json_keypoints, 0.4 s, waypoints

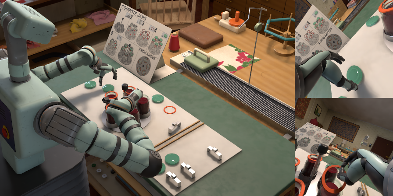R 493 -14 149, 44 46 -77, 87 1 49, 0, tips 15 30 91, 16 43 92, 6 37 56. L 551 292 61, 0 0 -100, -100 0 0, 72, tips 13 3 104, 18 -82 105, 4 -82 105. Base. Camera -345 -1130 1195, 50 62 -60, 77 -63 -1
{"right": {"points": [440.2, -69.2, 241.7, 483.8, -13.8, 144.2, 501.2, -13.7, 154.0], "thumb": [15.1, 29.8, 90.6], "index": [15.9, 43.3, 91.7], "middle": [5.5, 37.2, 55.7]}, "left": {"points": [551.4, 291.6, 181.1, 505.2, 291.5, 61.1, 597.6, 291.8, 61.1], "thumb": [12.9, 3.0, 104.3], "index": [18.2, -82.1, 105.0], "middle": [3.6, -81.9, 105.1]}, "base": [0.0, 0.0, 0.000]}

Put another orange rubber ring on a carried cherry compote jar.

{"right": {"points": [440.8, -72.1, 223.1, 483.6, -16.3, 125.4, 501.1, -16.2, 135.1], "thumb": [15.5, 34.1, 88.5], "index": [16.4, 39.4, 89.5], "middle": [5.5, 37.3, 55.9]}, "left": {"points": [551.4, 291.5, 181.1, 505.4, 291.4, 61.1, 597.4, 291.6, 61.1], "thumb": [12.9, 3.0, 104.2], "middle": [3.6, -82.1, 105.1]}, "base": [0.2, -0.2, 0.000]}
